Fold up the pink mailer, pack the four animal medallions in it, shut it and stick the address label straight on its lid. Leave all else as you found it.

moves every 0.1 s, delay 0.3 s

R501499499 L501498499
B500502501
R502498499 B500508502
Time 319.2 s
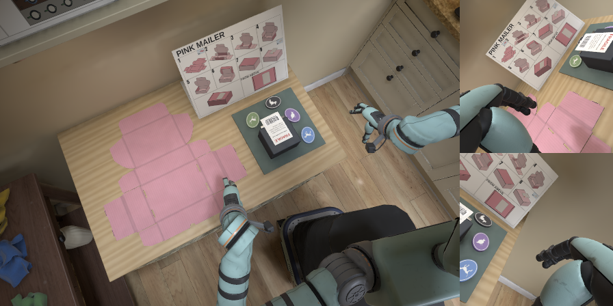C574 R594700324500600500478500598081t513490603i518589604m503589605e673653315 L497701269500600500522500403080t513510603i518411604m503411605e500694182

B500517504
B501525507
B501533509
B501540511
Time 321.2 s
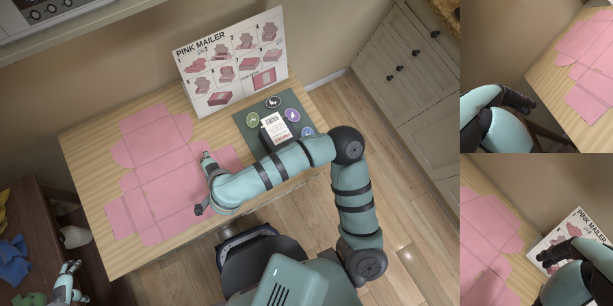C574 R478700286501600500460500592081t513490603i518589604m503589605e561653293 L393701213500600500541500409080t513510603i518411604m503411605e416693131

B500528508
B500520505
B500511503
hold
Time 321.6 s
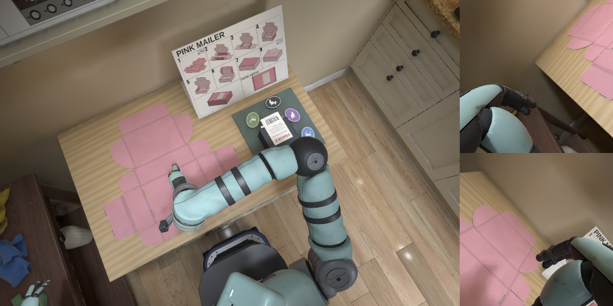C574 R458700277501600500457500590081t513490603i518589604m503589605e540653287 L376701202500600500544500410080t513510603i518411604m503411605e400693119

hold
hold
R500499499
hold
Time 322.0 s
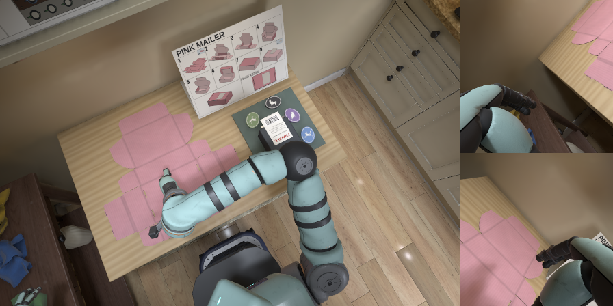C574 R454700275500600500456500590081t513490603i518589604m503589605e534653285 L372701199500600500544500410080t513510603i518411604m503411605e396693116

hold
hold
hold
hold
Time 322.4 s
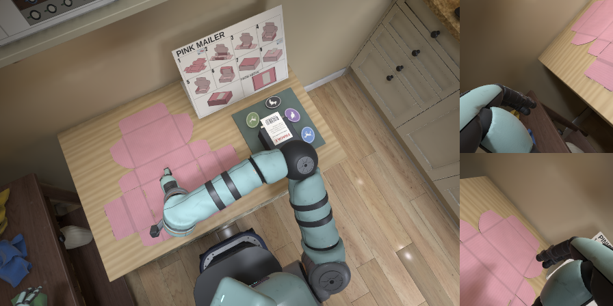C574 R454700275501600500456500590081t513490603i518589604m503589605e534653285 L372701199500600500544500410080t513510603i518411604m503411605e396694116

R502495499e500493496 L502495499
R501488498e502480491 L501488498e501489498
R502480497e503471487 L502481497501500500500e502479496
R503474497501500500500e504468486 L503475497e501474497
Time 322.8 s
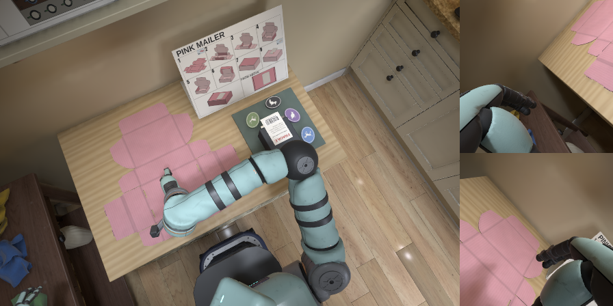C574 R454700275500600500456500590081t513490603i518589604m503589605e534653285 L373701199500600500544500410080t513510603i518411604m503411605e396693116

R503474499e504471488 L503474498e499475500
R502478501e502475490 L502477500e498477500
R501481501e501477492 L501480502e499478499
R500481500e501477493 L500480501e500479499
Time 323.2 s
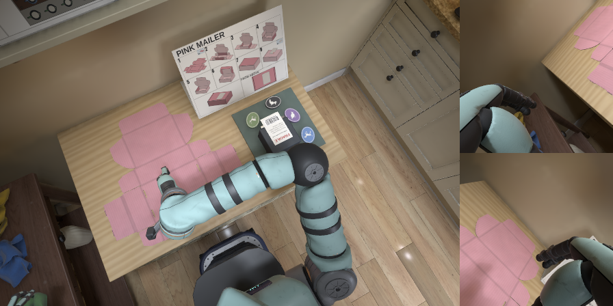C574 R455691274501600501456500590081t513490603i518589604m503589605e535641279 L373692198500600501544501410080t513510603i518411604m503411605e397686114

R501480500e501476493 L501479500e500479498
R502478499e502475492 L502477499e500477499
R502479499e501477493 L502479499e500478499
R502481500e500479494 L502481500e499480499
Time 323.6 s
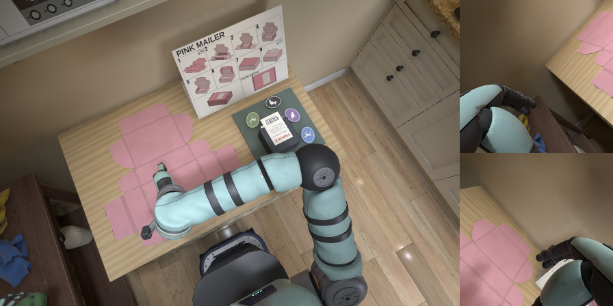C574 R454682275501600501456500590081t513490603i518589604m503589605e536630275 L373683199500600501544501410080t513510603i518411604m503411605e396676114

R501481501e500477494 L501480501e499480500
R501483501e499477494 L501482501e499480499
R501488500499500500500e499481495 L501488500e500484499
R501495500e499490497 L501495500499500500500e500494500
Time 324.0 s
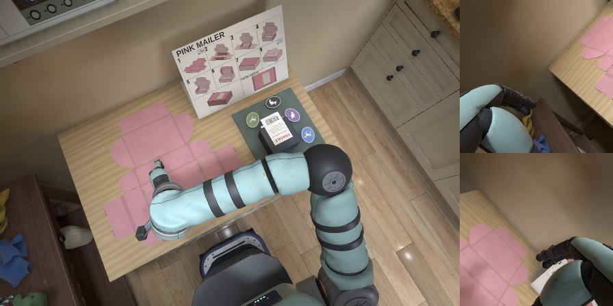C574 R454674274501600501456500590081t513490603i518589604m503589605e537620272 L373675198500600501544501410080t513510603i518411604m503410605e396666114

Re499498499
hold
R502498500 L502497500
hold
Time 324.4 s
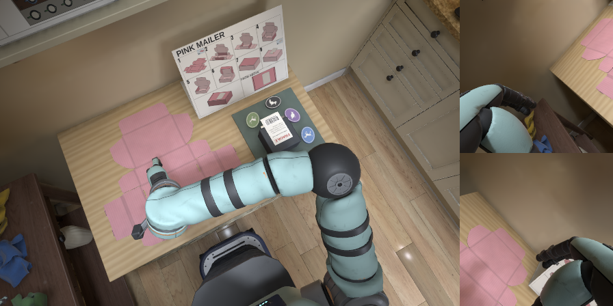C574 R454670275501600500456501590081t513490603i518589604m503589605e537612270 L373671199500600500544500410080t513510603i518411604m503411605e396660114

hold
R502499497499500501500
R500502494495499501500
R498507490491499501500e498504502
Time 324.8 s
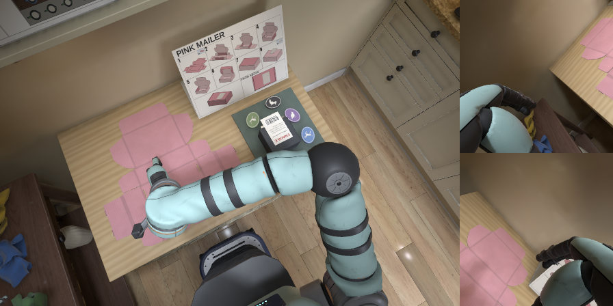C574 R454671275501600500456501590081t513490603i518589604m503589605e537612270 L372671199500600500544500410080t513510603i518411604m503411605e396660114

R496510486486499501500e497505502
R494511480481499502500e497509506
R492511474476499504500e497512509
R490510470472500505500e497515510
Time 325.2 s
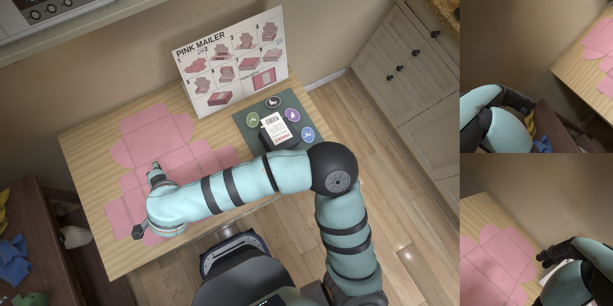C574 R453673271500599490455509589081t513490603i518589604m503589605e537613271 L373671199500600500544500410080t513510603i518411604m503411605e396660114

R487507467468501507500e497518511
R483500465464503510500e497521512
R479491467460506511500e498523513
R475483472457510513500e498526513
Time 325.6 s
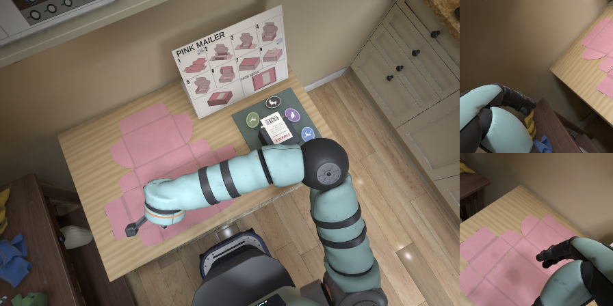C574 R448678258494588454453538580081t513490603i518589604m503590605e536618275 L373671199500600500544500410080t513510603i518411604m503411605e396660114

R472474481455514514500e499528513
R468467491452519514500e498533514
R464463501446526513500e497537513
R463464513438534508500e495543512
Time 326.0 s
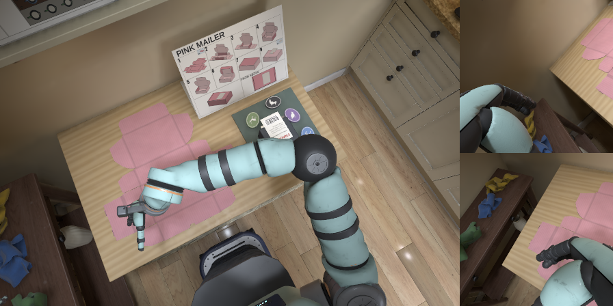C574 R437672244474545414451570552081t513490603i518589604m503590605e534627279 L373671199500600500544500410080t513510603i518411604m503411605e396660114

R465473531432538502500e496549511
R471488548430540497500e497549508
R480512560429540491500
R491535563430538486500e500550502
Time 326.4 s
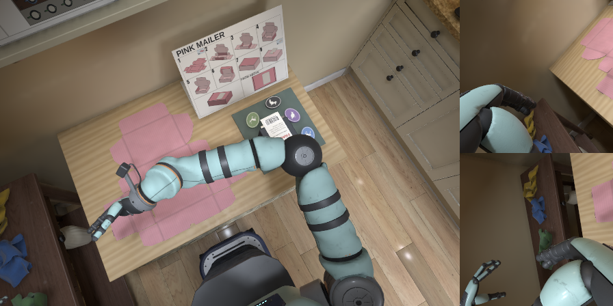C574 R419655247436467431451587504081t513490603i518589604m503590605e533642285 L373671199500600500544500410080t513510603i518411604m503411605e396660114

R501556557432536482500e501549499
R512573543435534477500e501548496
R521583527438531475500e502546494
R529584519437530475500e504542492
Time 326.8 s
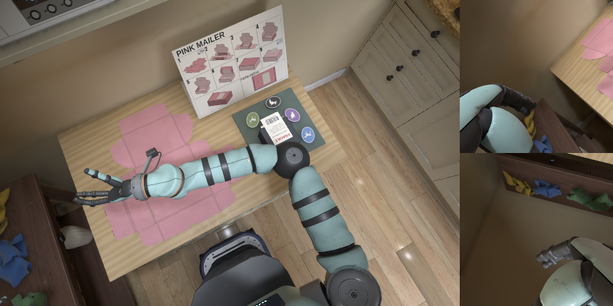C574 R410663277415455527448567447081t513490603i518589604m503590605e532662287 L372671199500600500544500410080t513510603i518411604m503411605e396660114

R537582522435534477500e507539491
R541573522438536480500e509534492
R541561516445535483500e510530492
R538551508452532485500e509526492
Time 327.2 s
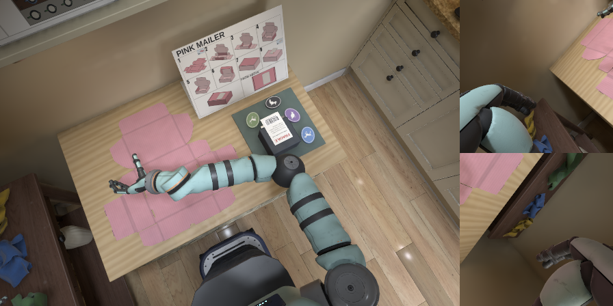C574 R421702291438536570433524429081t513490603i518589604m503590605e534682285 L373671199500600500544500410080t513510603i518411604m503411605e396660114

R534541501459527487500e508521492
R529532497467522489500e507517493
R523523496475517491500e505513494
R517515496482512493500e503509496
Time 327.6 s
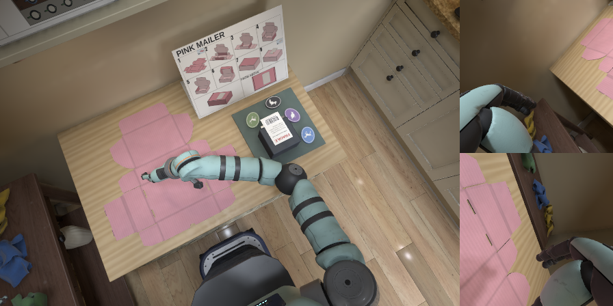C574 R439730295483592535407497464081t513490603i518589604m503590605e539696282 L373671199500600500544500410080t513510603i518411604m503411605e396660114

R510508497489507496500e502505497
R505503499495503498500
R502499499499501500500
hold
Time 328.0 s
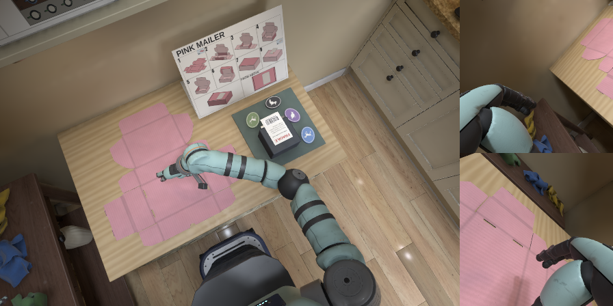C574 R448740292499600503401500487081t513490603i518589604m503590605e542702279 L373671199500600500544500410080t513510603i518411604m503411605e396660114

hold
hold
hold
hold
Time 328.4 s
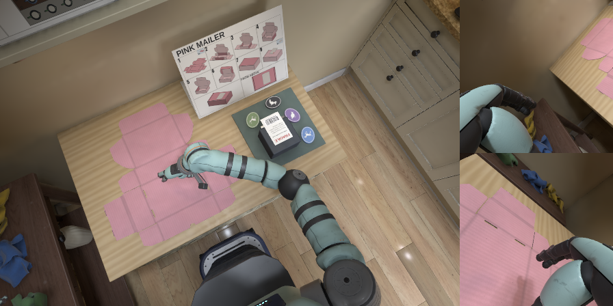C574 R449741292500600500401500488081t513490603i518589604m503590605e542703279 L373671199500600500544500410080t513510603i518411604m503411605e396660114

R503497500
hold
hold
R501499499
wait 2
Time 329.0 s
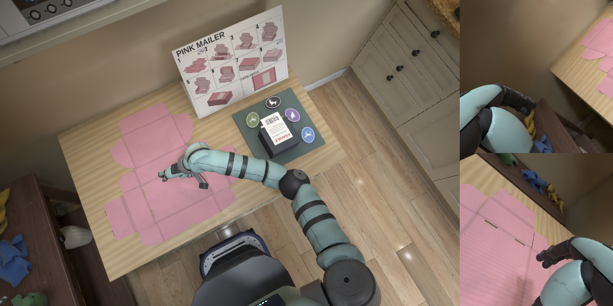C574 R449741292500600500401500488081t513490603i518589604m503590605e543703279 L373671199500600500544500410080t513510603i518411604m503411605e396660114

Li499500500m500508500
Li497500500m500529494
Li496500500m501547476
Li496500500m502542464
Lm502524467
hold
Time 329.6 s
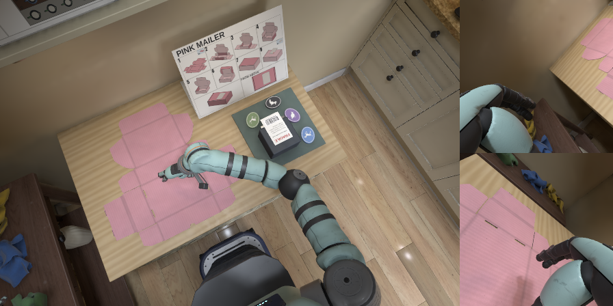C574 R449741292500600500401500488081t513490603i518589604m503590605e543703279 L373671199500600500544500410077t513510603i516411604m503430603e396660114

Lm500502493
Lm500500495
hold
L500503498500499500500
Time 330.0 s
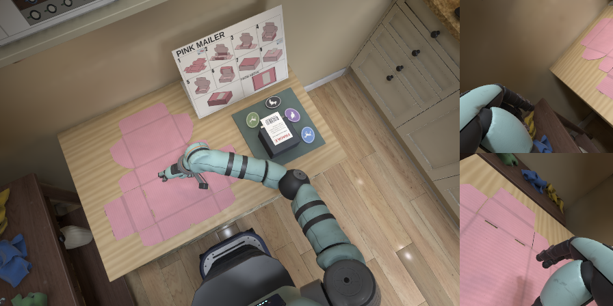C574 R449741292500600500401500488081t513490603i518589604m503590605e543703279 L373671199500600500544500410060t513510603i513412604m505463567e396660114

L496512496499497500500e501509498
L492523493498495500500e501516498
L489534492497493500500e501523497
Re499498499 L490546492495492500500e502528498
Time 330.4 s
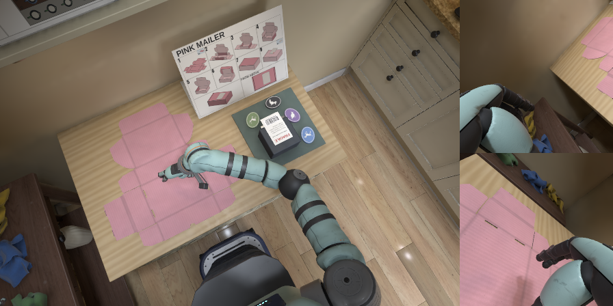C574 R449741292500600500401500488081t513490603i518589604m503590605e543703279 L372673198500600500545500411060t513511603i513412604m505463563e396660113

L494557494495492499500e503536501
L501564500495494499500e504543504
L510569508495496499500e505547509
L521572517496499499500e506552514
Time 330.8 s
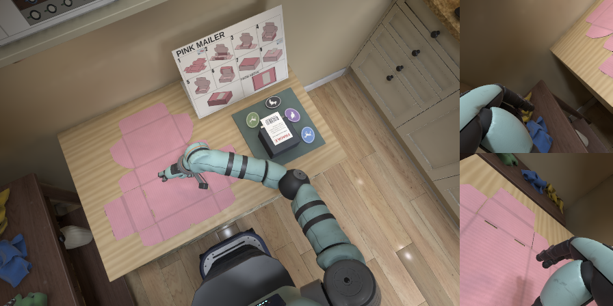C574 R449741292500600500401500488081t513490603i518589604m503590605e542703279 L367691195501600494555494417060t513511603i513412604m505463563e397670112

L534569527497503500500e508554521
L546562538500506500500e510554527
L558551547503509501500e512551533
L567539551505511502500e513548537
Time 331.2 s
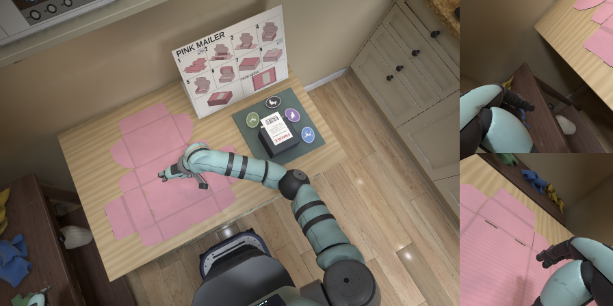C574 R449741292500600500401500488081t513490603i518589604m503590605e543703279 L373723200504599487558487420060t513511603i513412604m505463563e399690116

L573525552508513502500e514541540
L575513549510514502500e515535540
L572502544511514502500e515528538
L566494536511513501500e514521534
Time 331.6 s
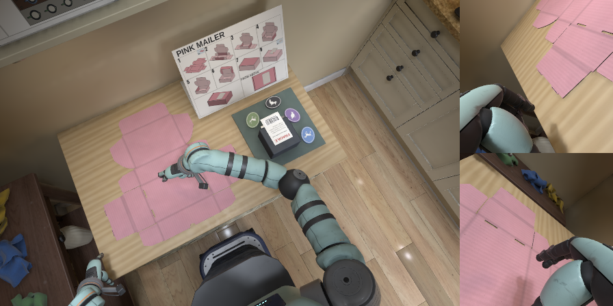C574 R449741292500600500401500488081t513490603i518589604m503590605e543703279 L398744221500600490546491412060t513511603i513412604m505463563e404712130

L558490527510511501500e512515529
L546490519509509500500e509511523
L531491512507506500500e505507515
L517494506504503500500e502503508
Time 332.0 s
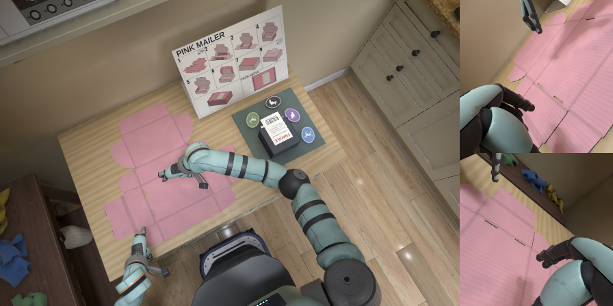C574 R449741292500600500401500488081t513490603i518589604m503590605e542703279 L428745239496600506528506404060t513511603i513412604m505463563e410725147

Le500500503
L502499499500501499500
hold
hold
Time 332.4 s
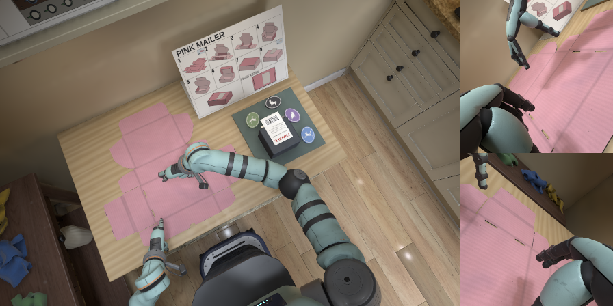C574 R449741292500600500401500488081t513490603i518589604m503590605e542703279 L440742244496599514521515403060t513511603i513412604m505463563e413729154

hold
hold
L501498499
L501497499
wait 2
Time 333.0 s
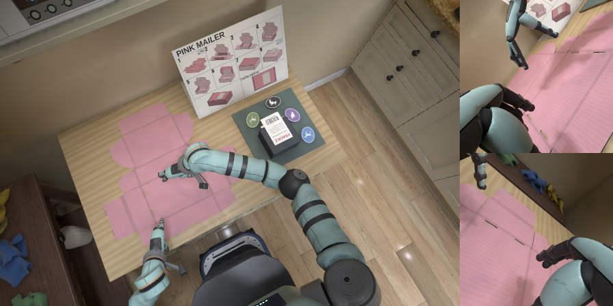C574 R449741292500600500401500488081t513490603i518589604m503590605e542703279 L440742244497599514520514403060t513511603i513412604m505463563e413729154

R500506499500499500500 L503505500501499500500t500499500i500501500
R500515500500498500500 L506513500501498501500t500494501i500507500
R500521501500497500500 L507517499501497501500t500491499i500512493
R500524501500497500500 L506519499501497500500t500488494i500511490
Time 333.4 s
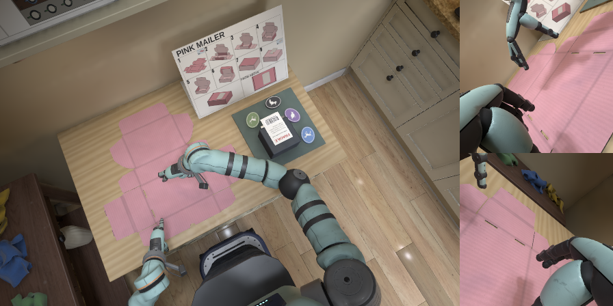C574 R449741292500600500401500488081t513490603i518589604m503590605e542703279 L440742244497599514520514403060t513511603i513413604m505463563e413729154

R501525501500497500500 L506520499501497500500t500487488i500510487
R502525501501497500500 L506520499502497501500t500489488i501510492
R502522501501497500500 L506517499502497501500t500489492i500509496
R501517501500498500500 L505513499501497500500t500491496i500503498
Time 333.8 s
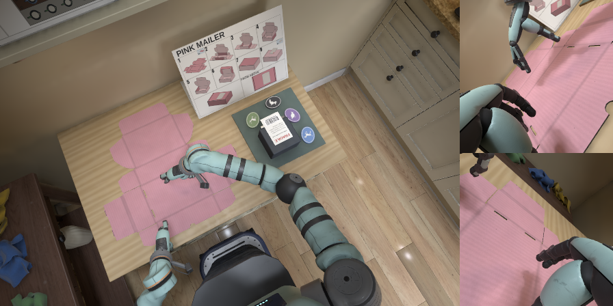C574 R449751293500600500401500484081t513490603i518589604m503590605e540706276 L442750244496599515524516404041t513499601i513427598m505463563e417731151

R501509500 L504507499t500497498i500503499
R501502500 L502502499t500497499i500502500
Lt500496499i501506499m500500499
Lt500501500i500501500m500501500
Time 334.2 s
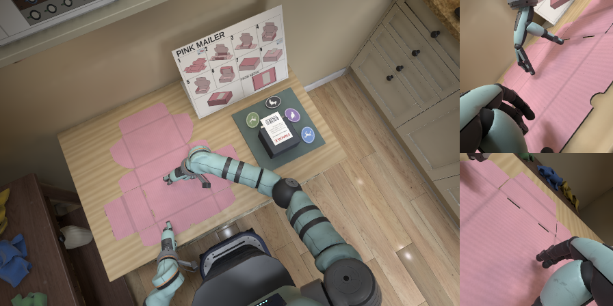C574 R449761293500600500402500480081t513490603i518589604m503590605e538709273 L444758244495598517529517406024t513486591i513436591m505463563e421733149

Lt500498500i500504499
Lt501500501i500498501
R501501499
R501505499 Lm500499500
R501507499
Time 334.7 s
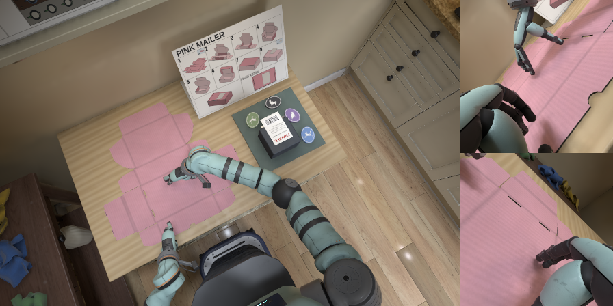C574 R449761293500600500402500480081t513490603i518589604m503590605e538709273 L444758244495598517529517406020t513484590i514439591m505464562e421733148

R501506500
R502506500500499500500
hold
R501504499
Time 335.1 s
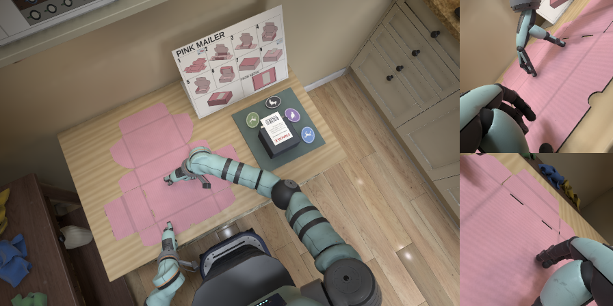C574 R449763293500600500402500480081t513490603i518589604m504589605e537710272 L444758244495598517529517406020t514483591i514438592m505463562e421733148

hold
hold
Rm500500502
hold
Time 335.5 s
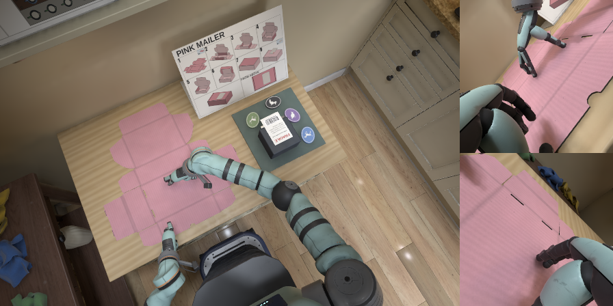C574 R449763293498600500402498480081t513490603i518589604m503590604e537710272 L444758244495598517529518406020t514483591i514438592m505463563e421733149

hold
R501504500500500499500m501500501
R501505500500500500500
R501504500500500500500
hold
R501504499
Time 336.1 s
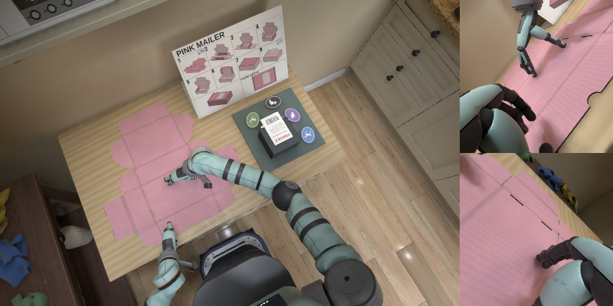C574 R449763293497600500402497480081t513489603i518589604m503590605e538711272 L444758244495598517529518406020t514483591i514438592m505463563e421733149

Rm500501501
hold
Rt500502501
hold
Rm500502500
hold
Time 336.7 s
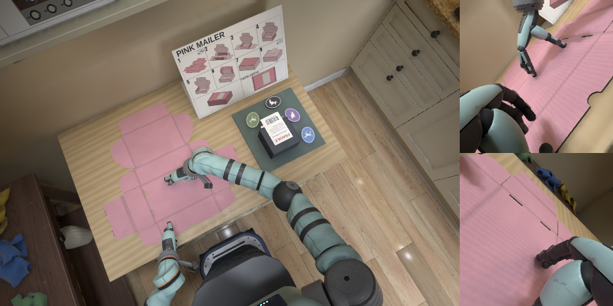C574 R449763293496600500402496480081t513489603i518589604m504589606e538711271 L444758244495598517529518406020t514483591i514438592m505463563e421733149

L501500501500499500500
L503503503499497500500
Rm500502500 L504507505498494499500
L505509507498493499500
L504508506498493499500
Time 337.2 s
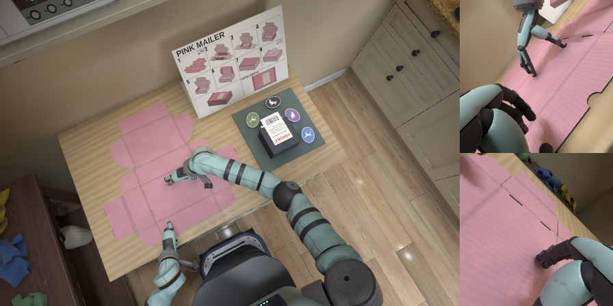C574 R449763293496600500402496480081t513489603i518589604m504589606e538711271 L445759244495598516530517406020t514483591i514438592m505463563e422733149

Rt500502501 L504506505498494499500
Rm500502500 L503504503498496500500e507503507
Rm500502499 L501501501499498500500
hold
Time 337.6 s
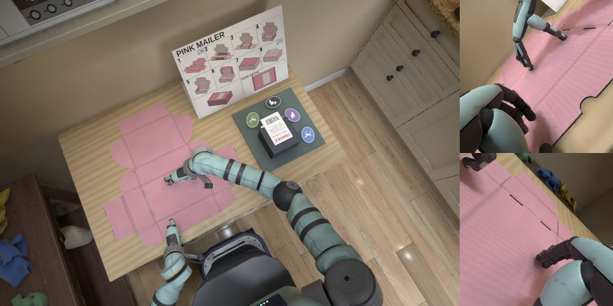C574 R449763293496600500402496480081t513489603i518589604m504590605e538711271 L447763247495599513539514409020t514484591i514438592m505463563e429737152

hold
hold
R501504499t501503501
Rm499502501
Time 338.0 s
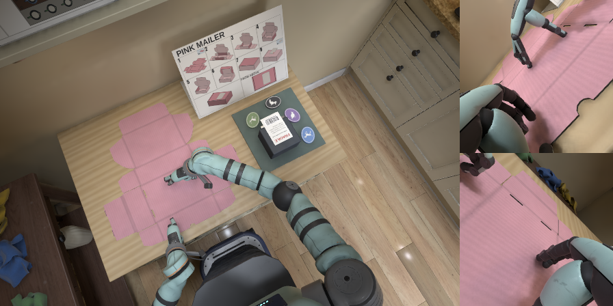C574 R449763293497600500402497480081t513489603i518589604m504590605e538711271 L447763247495599511542513410020t514484591i514438592m505463563e430737154

L499499500
hold
Rt501503501
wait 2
L500500500
L500502500
Rm500502500 L500503500
L500503500
Rt501504501 L499502499
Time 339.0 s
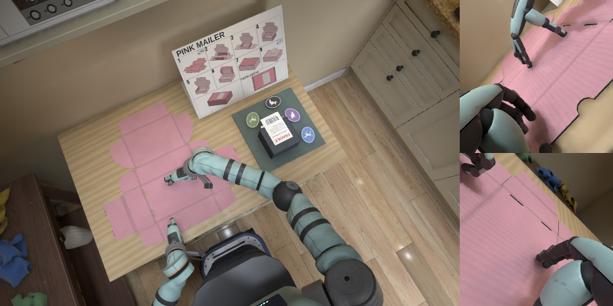C574 R449763293496600500402496480081t513489603i518589604m503590605e538711271 L447764247495599511542513410020t514484591i514438592m505463563e430737154

Rm500502501 L499502499
hold
L500501500
L500502500
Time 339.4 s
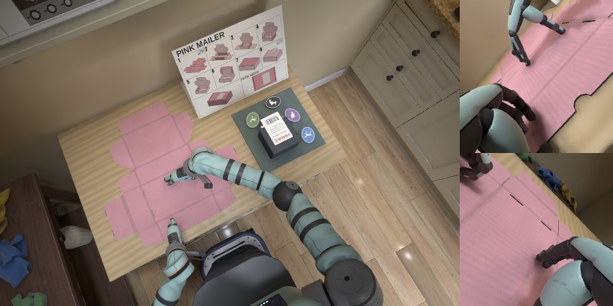C574 R449763293496600500402496480081t513489603i518589604m503590605e538711271 L447765247495599511542513410020t514484591i514438592m505463563e430737153

hold
L499499500
Rt501504501m500501500 L499499500
Lt499501500
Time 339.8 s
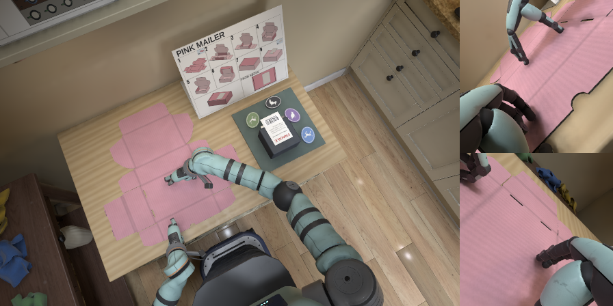C574 R449763293496600500402496480081t513489603i518589604m503590606e538711271 L447766247495599511542512410020t514483591i514438592m505463563e430737153

Rt501505501
hold
Rt502506501m500501500
hold
R500505499t502506501
hold
R500504499t501504500
Rm500499500 Lt501499500
hold
Rt501504501
Rt501505501m500498501
